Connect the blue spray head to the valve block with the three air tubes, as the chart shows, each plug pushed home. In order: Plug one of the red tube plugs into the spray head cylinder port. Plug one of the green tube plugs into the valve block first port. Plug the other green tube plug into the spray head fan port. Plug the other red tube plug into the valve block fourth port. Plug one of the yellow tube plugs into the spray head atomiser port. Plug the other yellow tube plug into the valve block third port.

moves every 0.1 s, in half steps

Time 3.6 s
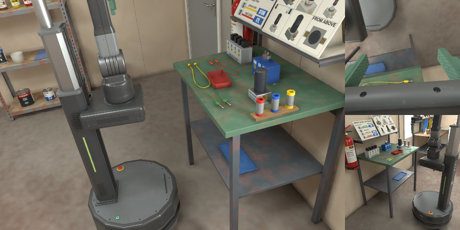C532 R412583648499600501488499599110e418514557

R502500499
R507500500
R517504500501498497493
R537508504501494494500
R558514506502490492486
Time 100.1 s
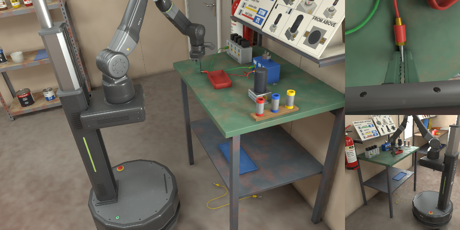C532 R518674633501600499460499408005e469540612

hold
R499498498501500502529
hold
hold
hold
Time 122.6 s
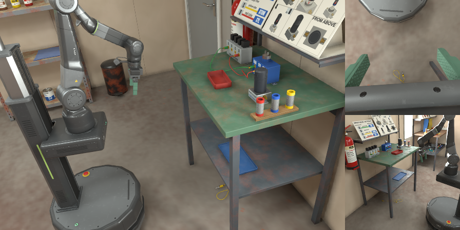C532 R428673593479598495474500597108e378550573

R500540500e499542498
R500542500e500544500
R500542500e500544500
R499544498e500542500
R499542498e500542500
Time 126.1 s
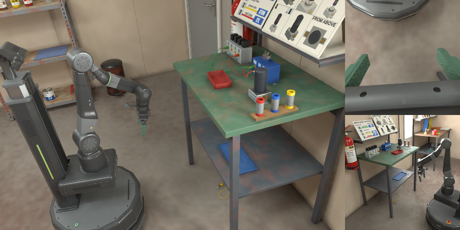C532 R428737593479598495474500597108e377616573

R499502498
R499510498e500510500
R500526500e500526500
R500542500e501540502
R500552500e505546504
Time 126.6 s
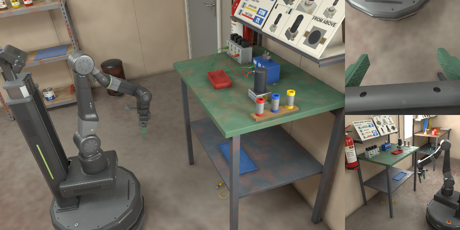C532 R428743593479598495474500597108e377621573

R499552498e505546504
R499546498e501544502
R500542500e500542500
R500540500e500542500
R500536500e496540498
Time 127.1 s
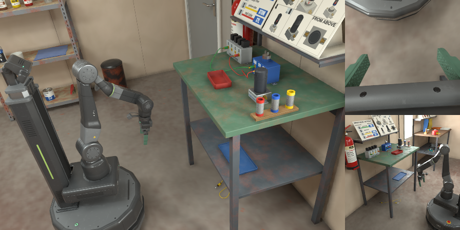C532 R428756593479598495474500597108e378633573

R500524500e490536492
R500510500
hold
hold
R499502498
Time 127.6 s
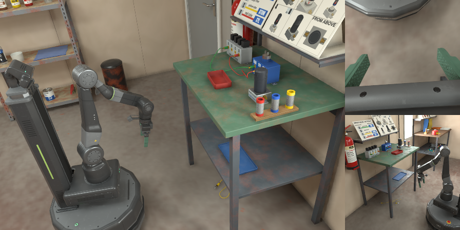C532 R428759593479598495474500597108e377637573

hold
hold
hold
hold
hold
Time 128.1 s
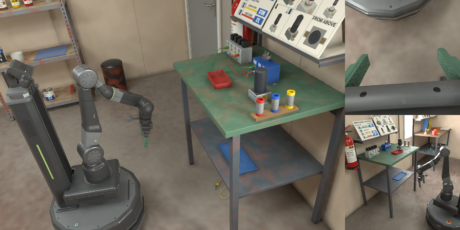C532 R428759593479598495474500597108e377637573

hold
hold
hold
hold
hold
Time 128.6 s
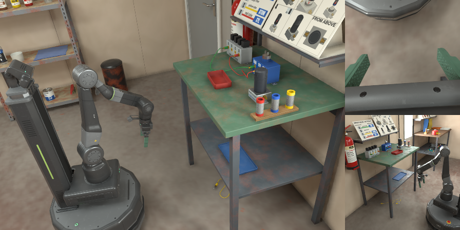C532 R428759593479598495474500597108e377637573

hold
R507506500
R520514501501500497500
R537528501501500494500
R553540502503500493500
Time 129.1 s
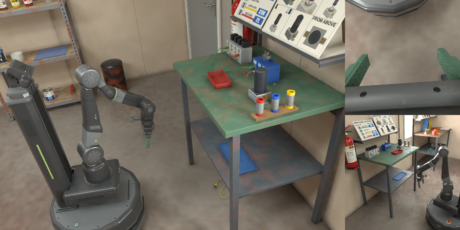C532 R432762593481598495474500597108e381639575

R566554503503500493500
R573562503503500491496
R574566505504500488500
R576566504504500488494
R573568503504500488504
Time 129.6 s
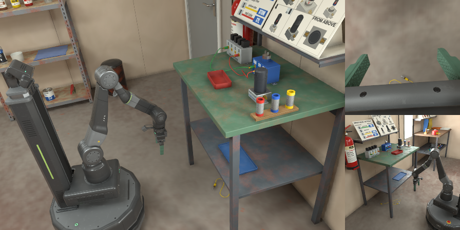C532 R451778594489599498474499597108e402647584

R571568504504500488490
R569568505503500486500
R570570503503500486500
R570572503504500485500
R567572505505500487500
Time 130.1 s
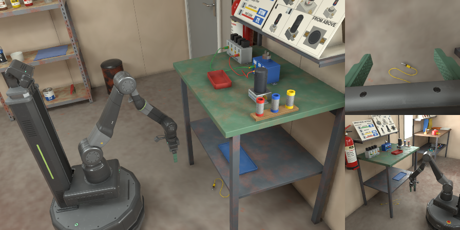C532 R470798595500600501474499596098e421660590

R566574503505500487500
R564576502503500486497
R561578504503500486500
R559578505504500485500
R558578503504500485500
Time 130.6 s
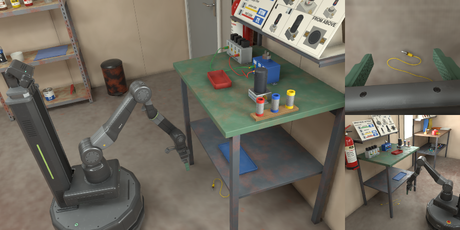C532 R487819596511599504474499596095e438678594

R556578503504500485496
R551574504504500485500
R545568505504500485500
R537556504504500488500
R528544502503500491500
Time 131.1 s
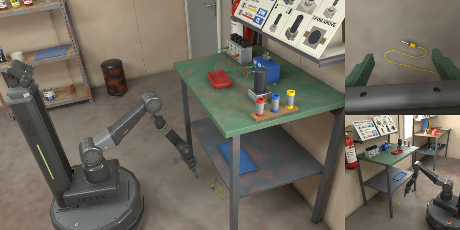C532 R500838597523597507474499596091e449697596

R520530501
R513518501
R504506499501500497500
hold
hold
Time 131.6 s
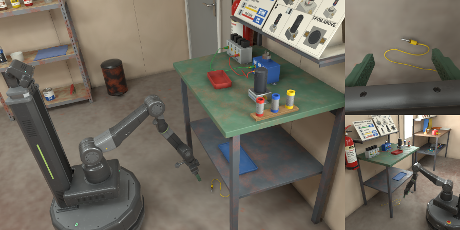C532 R503843597526596508474499596091e451701596

hold
hold
hold
R501498502
hold
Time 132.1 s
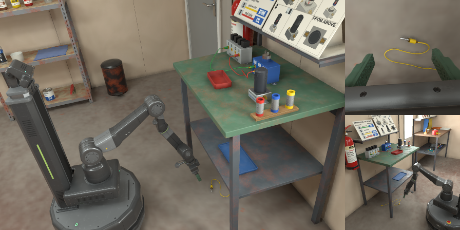C532 R503842597526596508473499596091e451701596

hold
hold
hold
hold
hold
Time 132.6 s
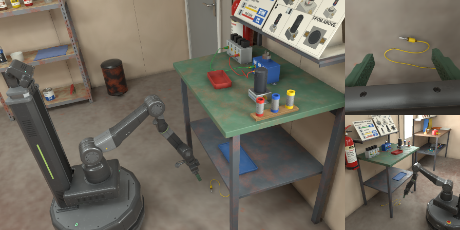C532 R503842597526596508473499596091e451701596

hold
hold
hold
hold
hold
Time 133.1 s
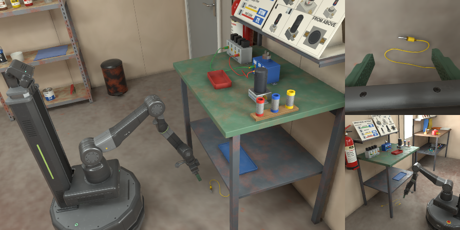C532 R503842597526596508474499596091e451701596

hold
hold
hold
hold
hold
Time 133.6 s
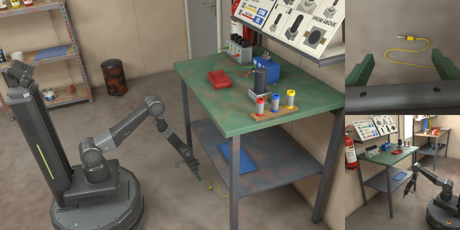C532 R503842597526596508473499596091e451701596

hold
hold
hold
hold
hold
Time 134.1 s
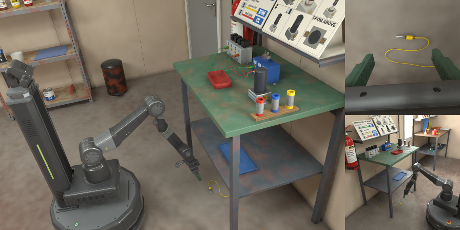C532 R503842597526596508473499596091e451701596

hold
hold
hold
hold
hold
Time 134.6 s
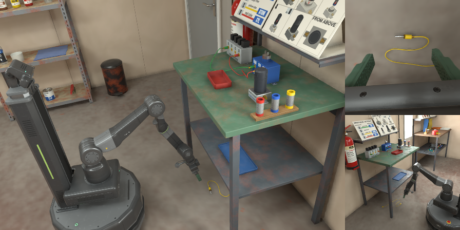C532 R503842597526596508473499596091e451701596

hold
hold
hold
hold
hold
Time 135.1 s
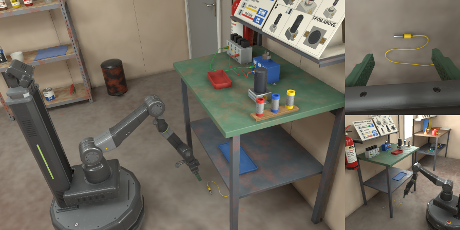C532 R503842597526596508473499596091e451701596

R498500501499502503503
R498504501499508503497
R498510501499516506500
R497516502498522508494
R498520504498528511504
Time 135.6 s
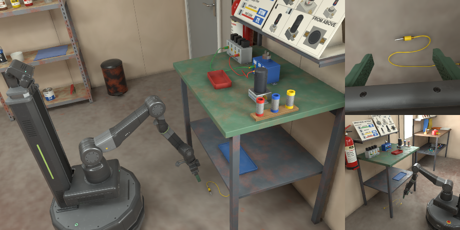C532 R503845598522597505484499599094e452704597

R496522505498532511490
R496524505500534510497
R496526505501536509494
R497528507500536507500
R497528507502536506497
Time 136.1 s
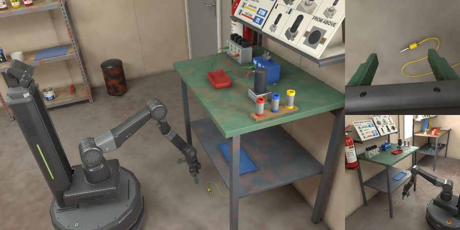C532 R502852599514599498516499599079e453711601

R499528506502536503500
R501530504501536502496
R501530504500536500500
R502530506499536498495
R502532506498536497500
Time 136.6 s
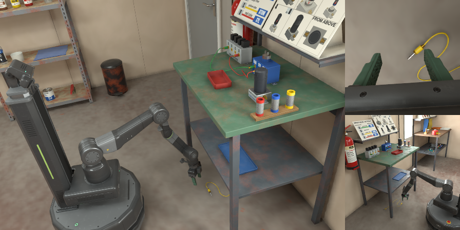C532 R502860600511599495548499588067e454720603

R503536505497534495496
R503534505494534492500
R505534504494536492496
R505534504494536492500
R507534503492534491496
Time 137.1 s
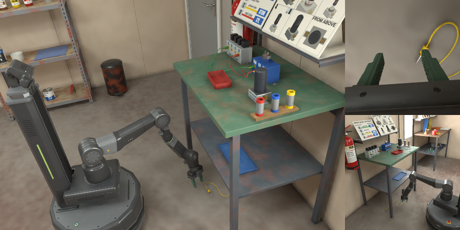C532 R503870602514598486574500567059e455731607

R508532504492534491500
R508530502493534493500
R512526499494536495500
R516526499492536496496
R520522501493532497500
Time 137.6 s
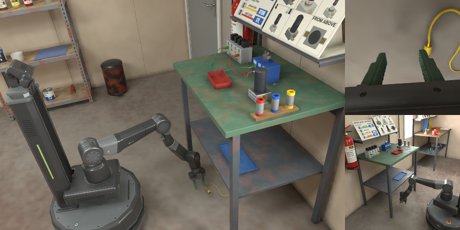C532 R506878602512596474592499540051e454743610

R520520501493530497500
R520514501496524498500
R517510500496518498500
R513504501497514499500
R507502500499508498500
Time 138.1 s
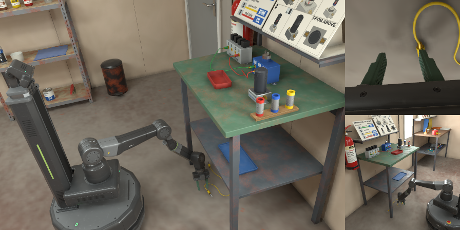C532 R511882602507594468598500520051e453754610

R504500499
hold
R500498500500500500500
hold
hold
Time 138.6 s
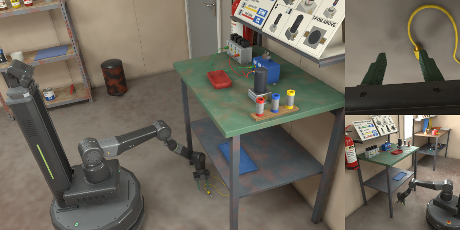C532 R511882602507594467598499519051e453754610

hold
hold
hold
hold
hold
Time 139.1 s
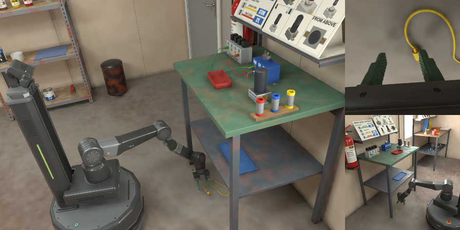C532 R511882602507594467598499519051e453754610

hold
hold
hold
hold
hold
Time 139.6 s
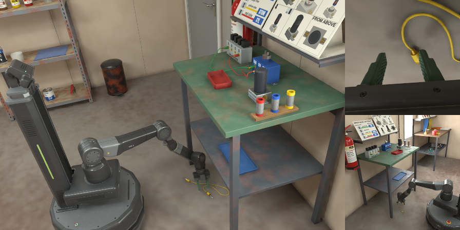C532 R511882602507594467598499519051e453754610

hold
hold
hold
hold
R503498493500494500500
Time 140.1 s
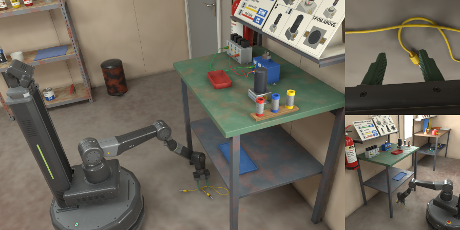C532 R511882602507594467598499519051e453754610

R507498485500486500500
R511498478500480500500
R513500474500476500500
R513500469500474500500
R513500469500472500500
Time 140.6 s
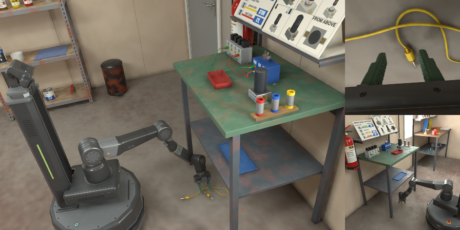C532 R514882596513594469593499537051e455752606

R514498471500472500500
R513498474502474499500
R511498478502478499500
R508498480500484500500
R505498489500490500500
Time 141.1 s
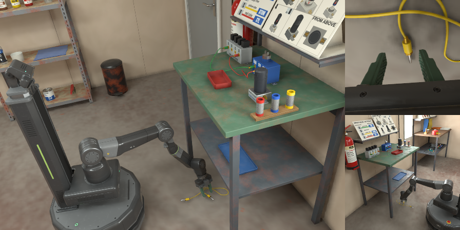C532 R517882590519594473583499556051e458750601

hold
hold
hold
hold
hold
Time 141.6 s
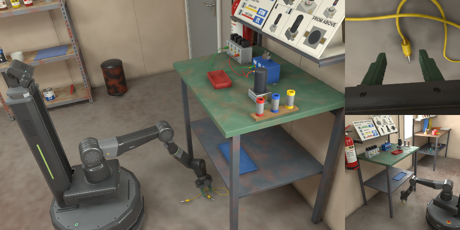C532 R517882589520594473582499557051e458750600

hold
hold
hold
hold
hold
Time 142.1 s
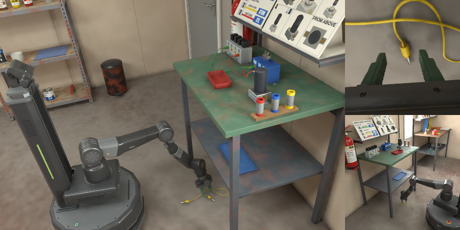C532 R517882589520594473582499557051e458750600

hold
R504514499500500500489
R509528499
R509532496
R510526498499498498500
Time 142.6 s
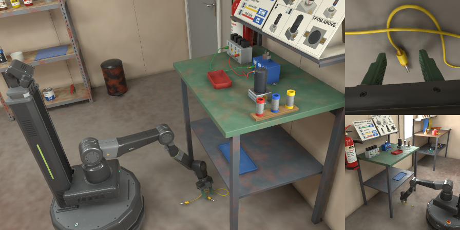C532 R519887589519594473582500557043e458756600

R506514498
R502504499
R500498500502500499460
hold
R500498500
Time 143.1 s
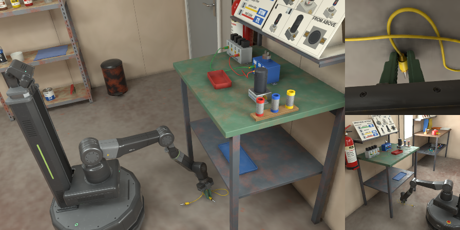C532 R519889589520594473581499558014e458758599

hold
hold
hold
R493492500
R482484498
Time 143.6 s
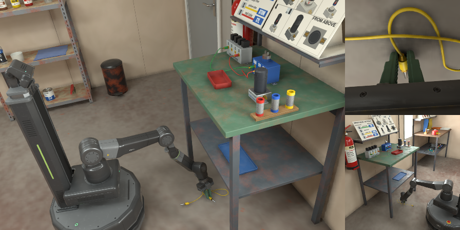C532 R519889589520594473581499558014e458757599

R467472494501498502500
R452462490502496503500
R444450485506490505500
R439442482510486508500
R438438477514480513500
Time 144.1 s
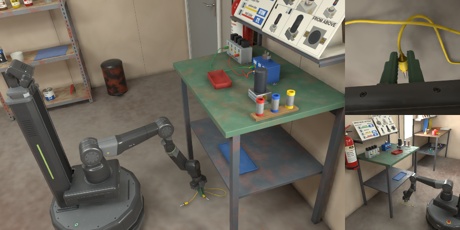C532 R506878586519596479577499563014e459739598

R442438477515476514500
R446436474513474515500
R450432476512474514500
R455426477507474510500
R459422480505474507500
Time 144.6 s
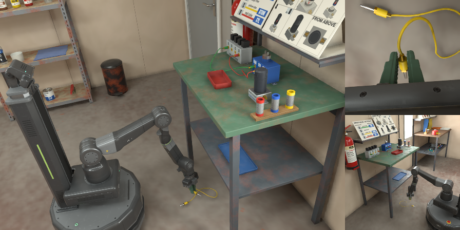C532 R493861579511599493561499580014e458716591

R462420480503474505500
R466418482502476506500
R469414483502478506500
R471414483502478506500
R473414485501476504500
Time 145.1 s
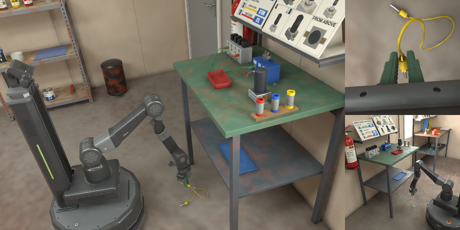C532 R484839575508600498541499591014e451693585

R474414487501478504500
R475412485502480503500
R475412485501480502500
R478412486499480503500
R479412488499480503500
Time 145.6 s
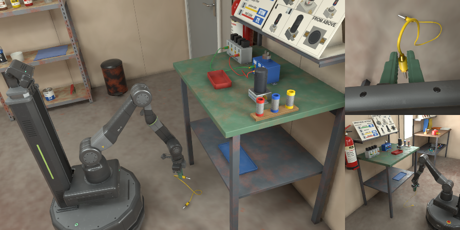C532 R477815571506600500523499597014e437672580

R479414488499480503500
R479414488499480503500
R479412488501482502500
R480412489500484500500
R482412488500484500500
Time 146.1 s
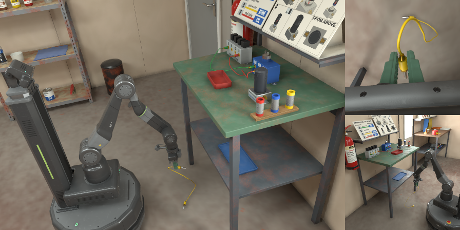C532 R472792568505600501505499600014e420655574

R484412487500484500500
R485410489500484500500
R483410490500484500500
R484412491500484500500
R484412491500486500500
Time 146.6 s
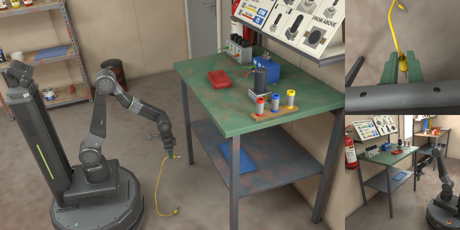C532 R468768565505600502490499600014e400644568

R484412491499486498500
R486412490499488498500
R489416491500488500500
R490420492502490499500
R491430494501490497500
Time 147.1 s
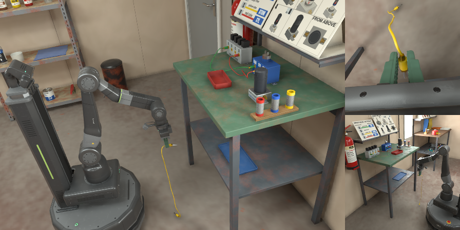C532 R464746563506600503479499598014e382638564

R492440496499492498500
R495452496500494500500
R496462498502496499500
R499474498
R499484498500498500500
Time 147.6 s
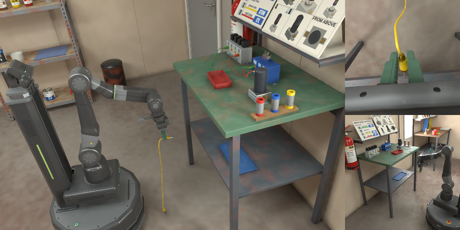C532 R463734562508600503474499597014e374636562

R499492498
hold
hold
hold
hold
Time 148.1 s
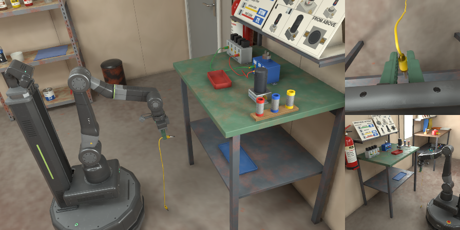C532 R463733562507600503473499596014e374636562

R498500501
R498502501
hold
hold
hold
